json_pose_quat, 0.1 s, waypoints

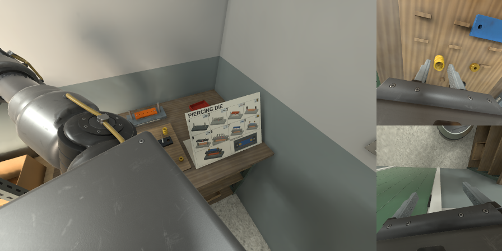R 512 -341 358, 0 0 -100, 0 100 0, 110. L 39 522 66, -1 0 -100, 30 95 0, 43. Base. Head 52 48. Camera 99 63 722, 42 53 -74, 78 -62 0
{"right": {"position": [0.512, -0.341, 0.358], "rotation": [0.000, 0.000, -1.000, 0.000], "gripper": 0.110}, "left": {"position": [0.039, 0.522, 0.066], "rotation": [0.003, -0.151, -0.989, -0.001], "gripper": 0.043}, "base": [0.000, 0.000, 0.000], "head": [0.901, 0.834]}

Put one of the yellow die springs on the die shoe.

{"right": {"position": [0.513, -0.341, 0.358]}, "left": {"position": [0.039, 0.522, 0.054], "rotation": [-0.002, -0.149, -0.989, 0.004]}, "head": [0.897, 0.833]}
